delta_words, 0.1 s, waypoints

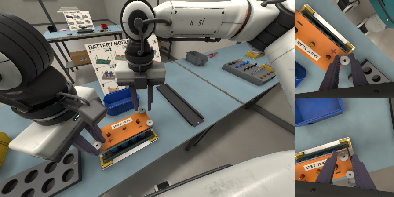R -19 287 241, 0 100 0, 100 0 4, 37. L -145 296 103, 1 100 0, -20 0 -98, 24. Base. Camera 426, 0 71 70, 100 0 0

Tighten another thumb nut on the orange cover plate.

R left 2 down 12 near 2 close 1 L down 9 cw 1 close 9 B500500500
